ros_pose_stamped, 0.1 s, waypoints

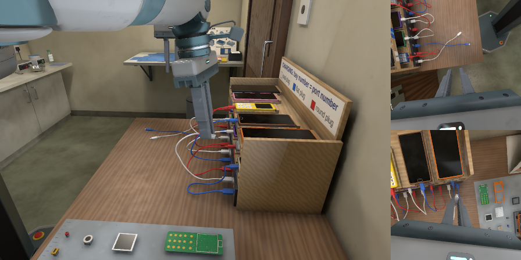R 635 -256 174, 14 -9 -99, -54 -84 0, 11. L 605 228 209, -5 -20 -98, -96 26 0, 24. Camera 524 -717 416, 16 88 -45, 98 -18 0
right_pose: {position: {x: 0.6352, y: -0.2561, z: 0.1742}, orientation: {x: 0.956, y: -0.281, z: 0.081, w: 0.023}}
right_gripper: {position: 0.0110}
left_pose: {position: {x: 0.6048, y: 0.2283, z: 0.2091}, orientation: {x: 0.604, y: -0.790, z: 0.064, w: 0.083}}
left_gripper: {position: 0.0239}

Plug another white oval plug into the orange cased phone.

right_pose: {position: {x: 0.6638, y: -0.2629, z: 0.1741}, orientation: {x: 0.983, y: -0.160, z: 0.086, w: 0.013}}
right_gripper: {position: 0.0002}
left_pose: {position: {x: 0.6050, y: 0.2286, z: 0.2089}, orientation: {x: 0.604, y: -0.790, z: 0.064, w: 0.083}}
